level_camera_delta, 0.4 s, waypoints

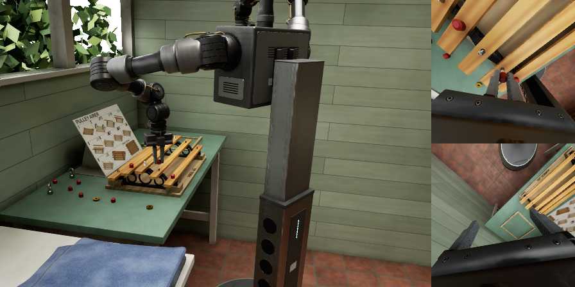R 128 79 1852, 0 100 0, -70 0 -72, 110. L -223 515 1395, 0 100 0, 91 0 42, 17. Base. Camera 642, 1 30 96, 100 -3 0

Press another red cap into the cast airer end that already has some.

R500500500 L499524500500500500483 B500500500
